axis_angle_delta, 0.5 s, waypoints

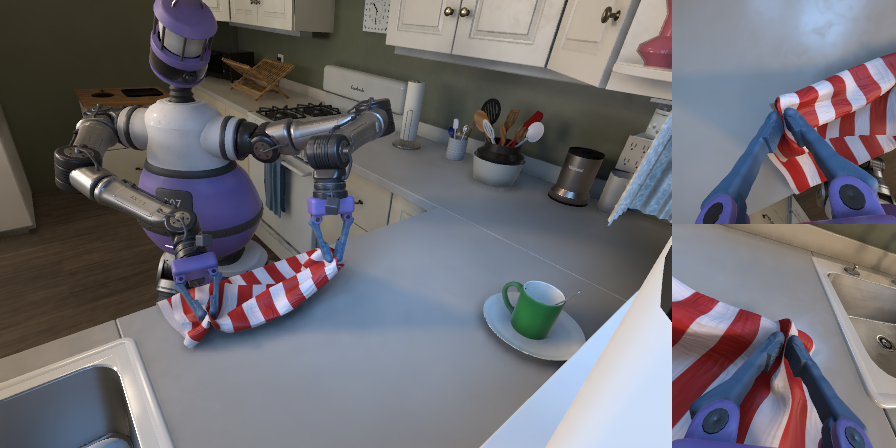R 587 298 951, 73 55 -42, 60 -80 0, 3. L 465 522 1040, 30 14 -94, 44 -90 0, 2. Camera 1100 587 1471, -87 -9 -49, -14 99 7

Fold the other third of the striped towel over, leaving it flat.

right position: -0.5 0.1 -0.2; rotation: -0.19 0.27 -0.94 1.2; gripper: 0.6
left position: 5.4 3.8 -4.7; rotation: -0.18 0.47 -0.86 9.1; gripper: 0.0
